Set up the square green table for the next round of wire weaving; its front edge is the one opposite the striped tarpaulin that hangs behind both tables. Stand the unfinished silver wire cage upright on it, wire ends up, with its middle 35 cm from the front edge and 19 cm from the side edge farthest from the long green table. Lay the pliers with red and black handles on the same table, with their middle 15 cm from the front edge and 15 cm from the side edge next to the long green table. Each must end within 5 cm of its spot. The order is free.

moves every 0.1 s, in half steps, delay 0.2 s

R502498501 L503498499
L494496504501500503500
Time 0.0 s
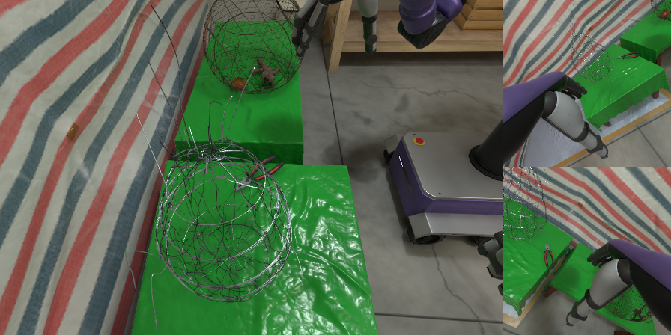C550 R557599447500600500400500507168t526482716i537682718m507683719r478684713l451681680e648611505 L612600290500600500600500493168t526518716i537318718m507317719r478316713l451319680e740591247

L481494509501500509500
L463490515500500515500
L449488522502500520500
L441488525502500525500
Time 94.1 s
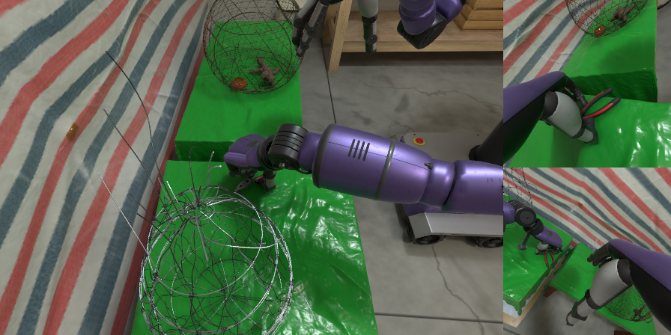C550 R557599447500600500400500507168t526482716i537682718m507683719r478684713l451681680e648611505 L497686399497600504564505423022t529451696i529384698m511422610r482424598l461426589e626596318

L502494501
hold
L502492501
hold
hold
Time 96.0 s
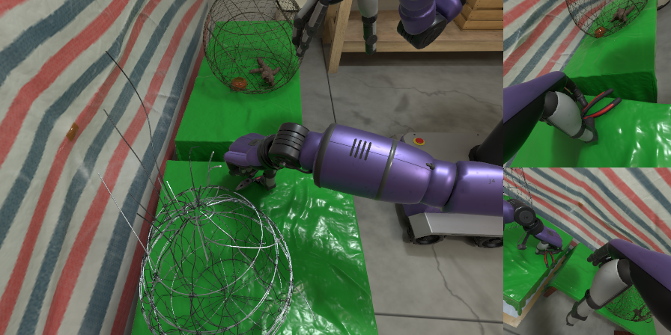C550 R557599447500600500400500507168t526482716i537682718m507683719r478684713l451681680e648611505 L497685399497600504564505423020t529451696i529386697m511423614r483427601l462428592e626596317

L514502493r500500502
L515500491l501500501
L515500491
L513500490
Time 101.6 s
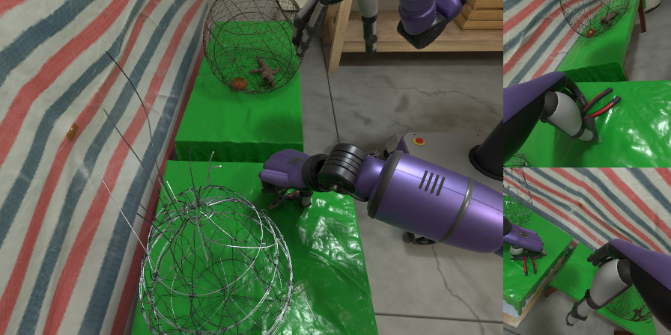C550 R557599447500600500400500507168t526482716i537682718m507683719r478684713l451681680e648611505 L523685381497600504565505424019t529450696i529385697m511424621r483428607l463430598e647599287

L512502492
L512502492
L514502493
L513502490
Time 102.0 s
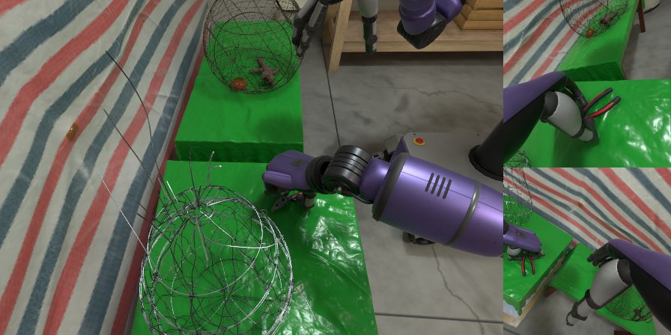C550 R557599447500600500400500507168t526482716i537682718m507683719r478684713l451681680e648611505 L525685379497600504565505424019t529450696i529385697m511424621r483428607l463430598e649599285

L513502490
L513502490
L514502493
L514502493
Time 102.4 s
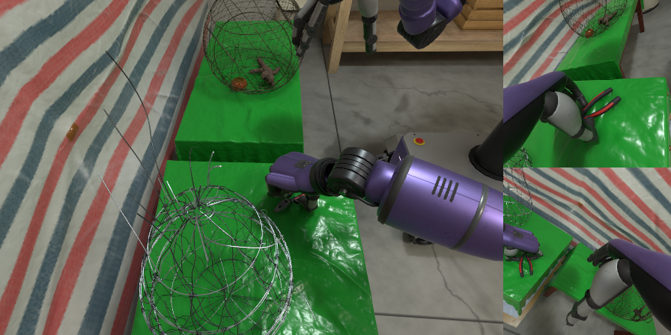C550 R557599447500600500400500507168t526482716i537682718m507683719r478684713l451681680e648611505 L527685377497600504565505424019t529450696i529385697m511424621r483428607l463430598e650599283

L514502493
L512502492
L512502492
L513502490
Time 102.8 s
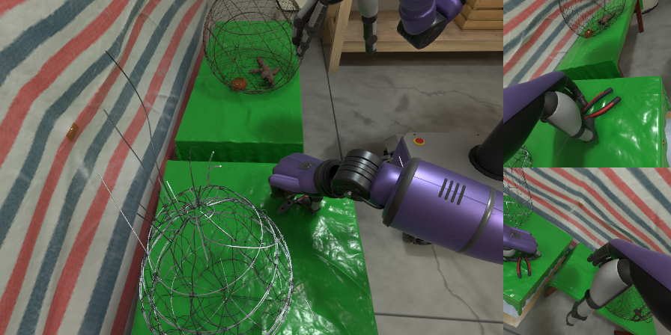C550 R557599447500600500400500507168t526482716i537682718m507683719r478684713l451681680e648611505 L529685376497600504565505424019t529450696i529385697m511424621r483428607l463430598e652599281

L513502490
L514502493
L514502493
L512502492
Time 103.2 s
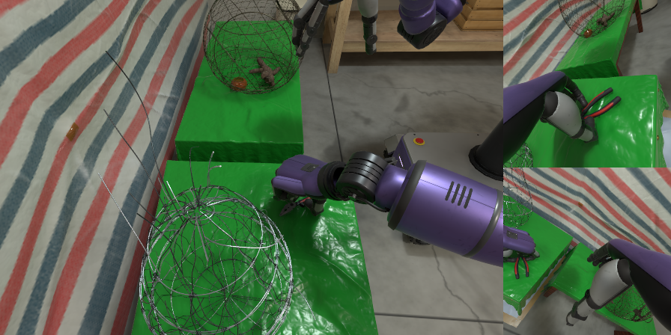C550 R557599447500600500400500507168t526482716i537682718m507683719r478684713l451681680e648611505 L531685374497600504565505424019t529450696i529385697m511424621r483428607l463430598e654599279

L512502492
L511502494
L509502495
hold
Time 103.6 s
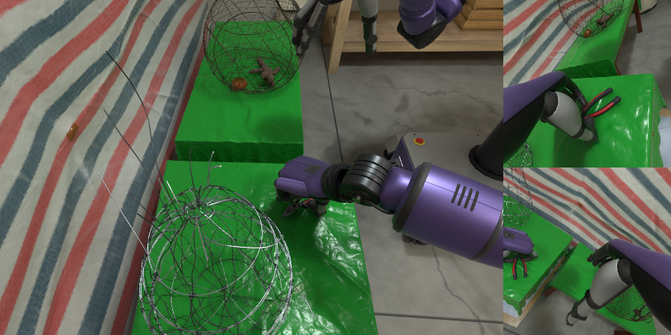C550 R557599447500600500400500507168t526482716i537682718m507683719r478684713l451681680e648611505 L533685373497600504565505424019t529450696i529385697m511424621r483428607l463430598e656598277

hold
L504500500
L504498500t500499500i500502500
L504492500t500501500i500499500
L504484500t500502500i500498500
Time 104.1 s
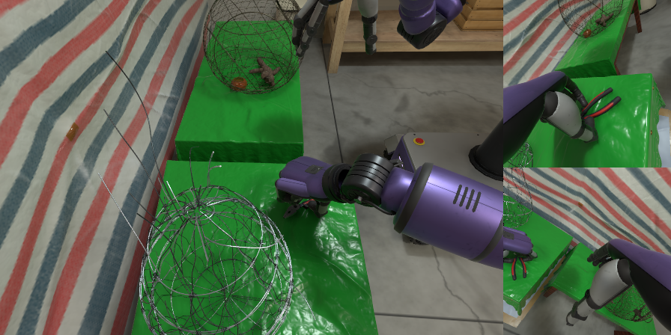C550 R557599447500600500400500507168t526482716i537682718m507683719r478684713l451681680e648611505 L534685373497600504565505424019t529450696i529385698m511424621r483428607l463430598e656598277

L502478501t500504500i500497500
L500474500t499505501i499496503
L500472500t499506509i497488518m500500504r500500503l500501503
L502468501t497522522i498486520m500500506r500502505
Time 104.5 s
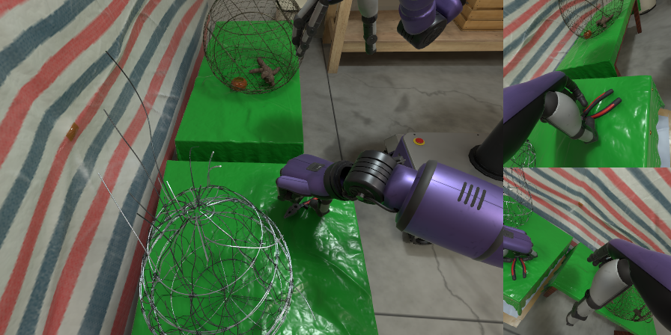C550 R557599447500600500400500507168t526482716i537682718m507683719r478684713l451681680e648611505 L534682373497600504565505424023t528452696i529383698m511424621r483428607l463430598e656597276

L504464500t498529519i500483513m500500507r500502505l500500503
L505462498t499529510i500478504r500500504l501500503
L509458495t500523502i499472502m500500503r500500504l501500503
L514456493t501524499i499469501
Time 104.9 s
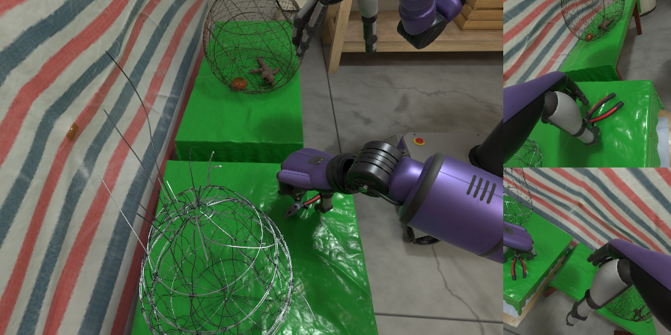C550 R557599447500600500400500507168t526482716i537682718m507683719r478684713l451681680e648611505 L535675372497600503565505424058t526478717i527364718m511424628r483430612l462431601e656595274

L518456493t503525499i500478501l500501502
L522458490t501520499i501485499
L526456490t499512499i500489498
L529456489t498506499i500492498e498480488
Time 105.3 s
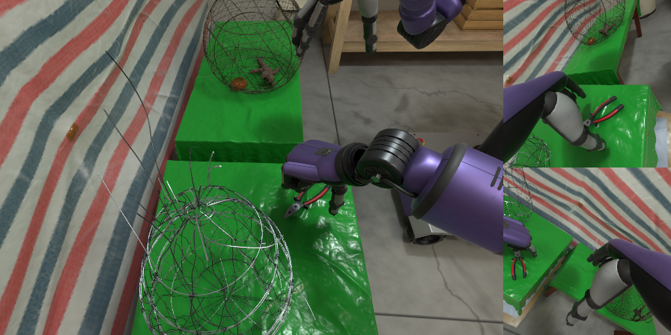C550 R557599447500600500400500507168t526482716i537682718m507683719r478684713l451681680e648611505 L537666371496600503565505424108t528509718i526327720m511424630r483429616l463432604e657592270

L532456487
L532458486
L534462486
L534464486
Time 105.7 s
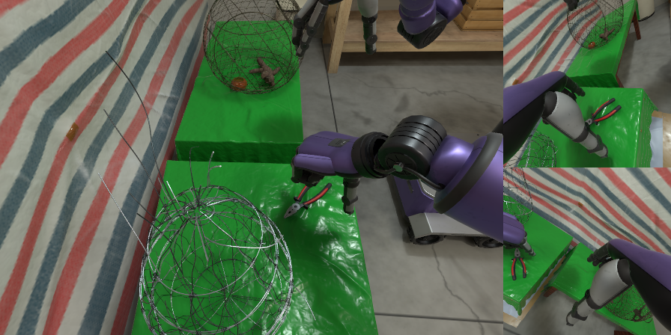C550 R557599447500600500400500507168t526482716i537682718m507683719r478684713l451681680e648611505 L543657369495600503565506424120t526518716i526320718m511424630r483429616l462432605e661586264

L534464486
L533466484
L532468486
L532472487
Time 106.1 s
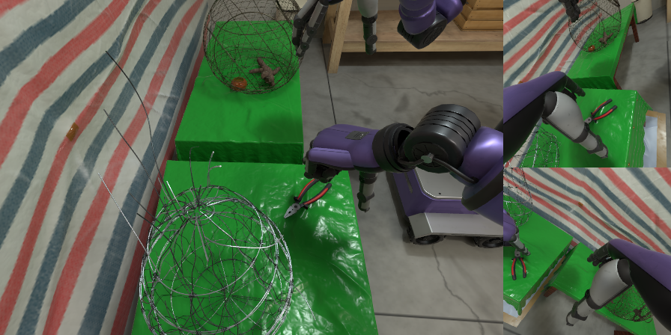C550 R557599447500600500400500507168t526482716i537682718m507683719r478684713l451681680e648611505 L550649366495600504565506424120t526519716i526321718m511424630r483429616l462432605e666581258

L529474489
L526478490
L521482492
L514486493
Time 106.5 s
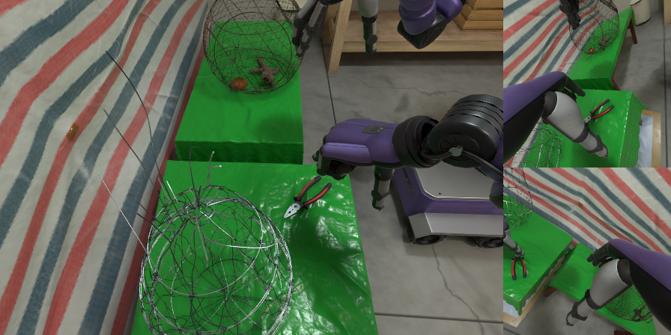C550 R557599447500600500400500507168t526482716i537682718m507683719r478684713l451681680e648611505 L557643363496600504565506424120t526519716i526321718m511424630r483429616l462432605e670577253

L508490497
hold
hold
hold
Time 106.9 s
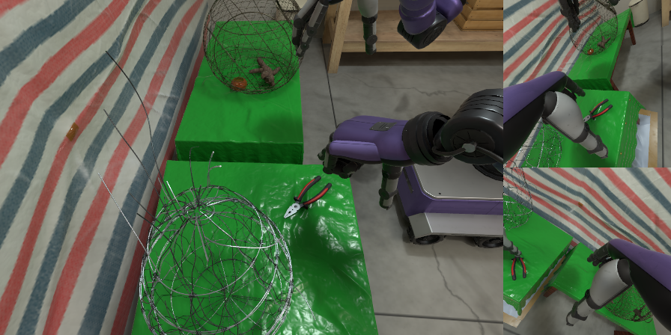C550 R557599447500600500400500507168t526482716i537682718m507683719r478684713l451681680e648611505 L559640362496600504564505424120t526519716i526321718m511424630r483429616l462432605e672574251

hold
hold
hold
hold
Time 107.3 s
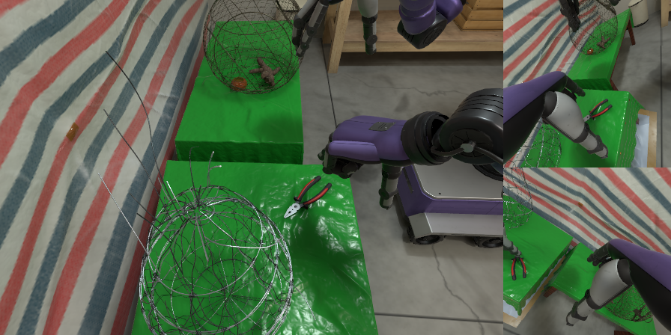C550 R557599447500600500400500508168t526482716i537682718m507683719r478684713l451681680e648611505 L559640362497600504564505424120t526519716i526321718m511424630r483429616l462432605e672575251

hold
hold
hold
hold
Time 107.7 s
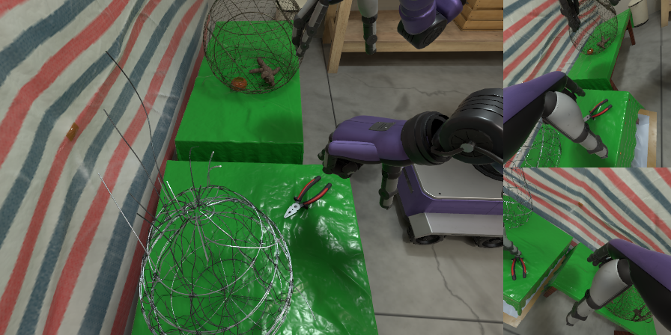C550 R557599447500600500400500508168t526482716i537682718m507683719r478684713l451681680e648611505 L559640362497600504564505424120t526519716i526321718m511424630r483429616l462432605e672575252

hold
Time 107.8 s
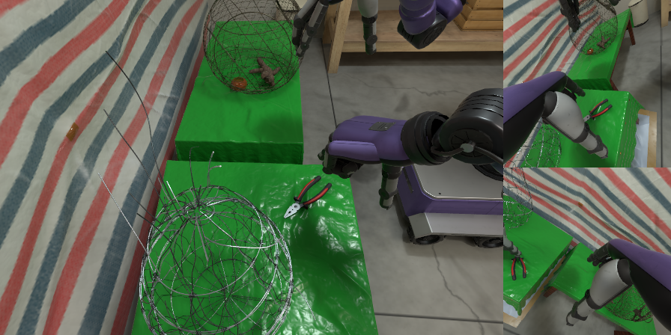C550 R557599447500600500400500507168t526482716i537682718m507683719r478684713l451681680e648611505 L559640362497600504564505424120t526519716i526321718m511424630r483429616l462432605e672575252

hold
hold
hold
hold
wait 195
done
